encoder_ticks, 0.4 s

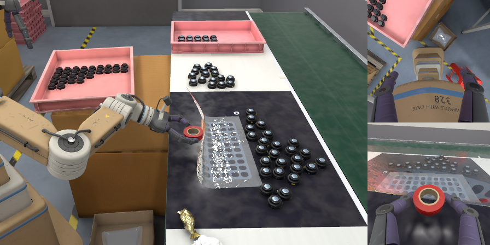R joints 40 64 -41 103 -22 -73 -167, 536 -568 823, 66 -61 -44, -68 -73 0, 54, tips 0 -35 146, 0 35 146. L joints 164 -12 -111 80 -57 73 -78, 285 -13 1057, -1 0 -100, 0 -100 0, 126, tips 0 75 146, 0 -74 147. Torso joints 348. Camera -102 -1145 1457, 59 57 -57, 70 -72 0
2504,2776,1580,3215,1792,1218,150,54,0,-35,146,0,35,146,3915,1907,782,2960,1395,2876,1164,126,0,75,146,0,-74,147,348

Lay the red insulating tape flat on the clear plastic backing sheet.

2614,2765,1454,3119,1819,1282,159,39,0,-20,143,0,12,141,3915,1908,784,2961,1395,2876,1165,126,0,75,146,0,-74,147,348
